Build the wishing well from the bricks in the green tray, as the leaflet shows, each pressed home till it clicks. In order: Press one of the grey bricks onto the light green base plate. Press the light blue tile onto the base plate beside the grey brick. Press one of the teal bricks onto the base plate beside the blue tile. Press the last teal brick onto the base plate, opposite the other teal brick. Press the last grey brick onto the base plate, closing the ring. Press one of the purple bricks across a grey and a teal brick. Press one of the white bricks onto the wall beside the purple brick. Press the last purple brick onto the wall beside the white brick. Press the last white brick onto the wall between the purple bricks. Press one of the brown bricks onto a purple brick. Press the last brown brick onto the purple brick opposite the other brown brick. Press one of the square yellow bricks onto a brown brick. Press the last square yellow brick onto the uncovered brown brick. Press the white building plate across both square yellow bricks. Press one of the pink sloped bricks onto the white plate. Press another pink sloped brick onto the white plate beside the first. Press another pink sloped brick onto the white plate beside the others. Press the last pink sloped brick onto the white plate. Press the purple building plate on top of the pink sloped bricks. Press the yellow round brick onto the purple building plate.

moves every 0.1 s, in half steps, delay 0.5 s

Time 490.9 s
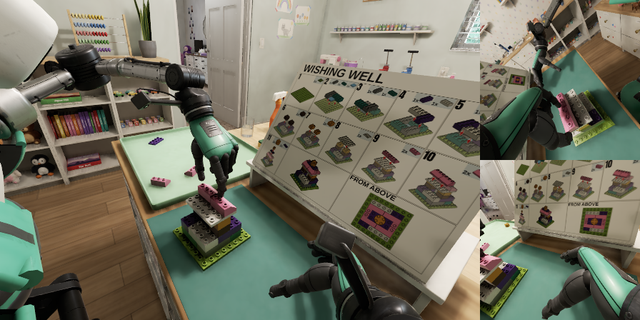C528 R529582303451572549571500570096t515488623i521606624m504606625r487607622l472604602e492533191 L488566340498600503434497575037t515489624i515417625m506457571r490459561l478460556e400517397

Li500502500r500501503l501501502
Lr500500502l500501501
Li500502500r500500501l500501501
hold
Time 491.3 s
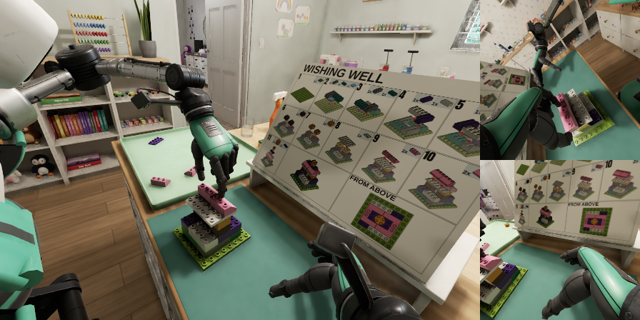C528 R529582303451572549571500570096t515488623i521606624m504606625r487607622l472604602e492533191 L488566340498600503434497575038t515489624i515415625m506457574r490459563l478460558e400517397

L499496498497500500500
L497490500
L493488498496500498500
L489490496496500498500
L491494495496500498500
L496496498499500498500
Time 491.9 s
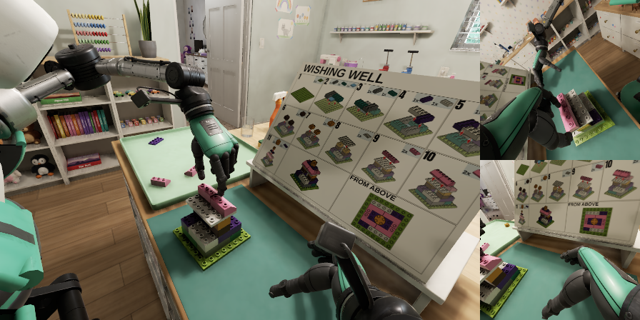C528 R529582303451572549571500570096t515488623i521606624m504606625r487607622l472604602e492533191 L488565340498600503434497575036t515489624i515418625m506457574r490459566l478461560e400517397

hold
hold
hold
Lt500495500i500505500
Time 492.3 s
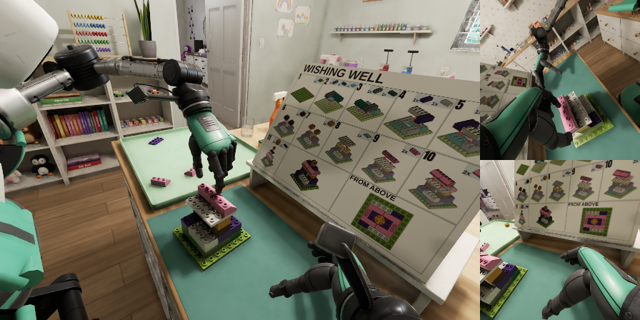C528 R529582303451572550571500570096t515488623i521606624m504606625r487607622l472604602e492533191 L486563339499600500433500575036t515489624i515418625m506457574r490459566l478461560e398518398

hold
Li500505500
Lt500496500i500505500
Li500505500
Lt500496500i500505500
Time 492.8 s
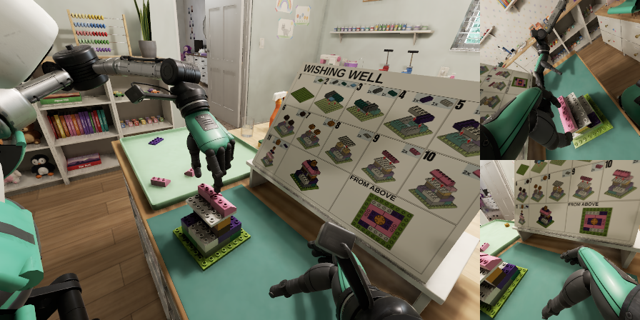C528 R529582303451572549571500570096t515488623i521606624m504606625r487607622l472604602e492533191 L486563339500600500433500575035t515488624i515419625m506457574r490459566l478461560e398518398

Lt500496500i500504500
Lt500496500i500504500
Lt500496500i500504500
Lt500496500i500504500
